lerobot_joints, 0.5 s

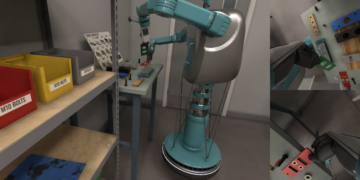R joints 13 68 -12 73 100 -80 84, 407 -467 846, 18 90 -41, -8 -40 -91, 25, tips 15 26 124, 23 66 125, 6 66 125. L joints 114 26 -99 100 120 -73 172, 432 -7 1071, 0 -81 -59, 29 -56 77, 0, tips 16 -42 124, 24 -51 125, 6 -51 125. Torso joints 305. Base. Camera 403 1172 1210, 7 -92 -37, -100 -8 3
{"right_j1.pos": 12.8, "right_j2.pos": 67.7, "right_j3.pos": -11.8, "right_j4.pos": 73.3, "right_j5.pos": 99.5, "right_j6.pos": -79.9, "right_j7.pos": 84.3, "right_grip.pos": 26, "right_thumb_x.pos": 15.4, "right_thumb_y.pos": 26.0, "right_thumb_z.pos": 124.0, "right_index_x.pos": 23.4, "right_index_y.pos": 65.6, "right_index_z.pos": 124.9, "right_middle_x.pos": 6.4, "right_middle_y.pos": 66.4, "right_middle_z.pos": 124.6, "left_j1.pos": 114.1, "left_j2.pos": 25.8, "left_j3.pos": -98.6, "left_j4.pos": 100.2, "left_j5.pos": 120.3, "left_j6.pos": -72.6, "left_j7.pos": 172.1, "left_grip.pos": 0, "left_thumb_x.pos": 16.0, "left_thumb_y.pos": -41.8, "left_thumb_z.pos": 123.5, "left_index_x.pos": 24.4, "left_index_y.pos": -50.7, "left_index_z.pos": 125.3, "left_middle_x.pos": 6.3, "left_middle_y.pos": -51.3, "left_middle_z.pos": 124.5, "t1.pos": 304.5, "forward.pos": 0.0, "left.pos": 0.0, "turn_left.pos": 0.0}

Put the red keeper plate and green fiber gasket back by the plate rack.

{"right_j1.pos": 15.5, "right_j2.pos": 63.5, "right_j3.pos": -10.8, "right_j4.pos": 64.8, "right_j5.pos": 104.8, "right_j6.pos": -84.7, "right_j7.pos": 77.0, "right_grip.pos": 25, "right_thumb_x.pos": 15.3, "right_thumb_y.pos": 26.7, "right_thumb_z.pos": 123.9, "right_index_x.pos": 24.3, "right_index_y.pos": 66.2, "right_index_z.pos": 125.1, "right_middle_x.pos": 6.5, "right_middle_y.pos": 66.6, "right_middle_z.pos": 124.8, "left_j1.pos": 114.1, "left_j2.pos": 25.8, "left_j3.pos": -98.6, "left_j4.pos": 100.2, "left_j5.pos": 120.3, "left_j6.pos": -72.6, "left_j7.pos": 172.1, "left_grip.pos": 0, "left_thumb_x.pos": 23.6, "left_thumb_y.pos": -73.0, "left_thumb_z.pos": 107.2, "left_index_x.pos": 17.9, "left_index_y.pos": -31.5, "left_index_z.pos": 115.2, "left_middle_x.pos": 4.1, "left_middle_y.pos": -35.8, "left_middle_z.pos": 114.7, "t1.pos": 304.5, "forward.pos": 0.0, "left.pos": 0.1, "turn_left.pos": 0.0}
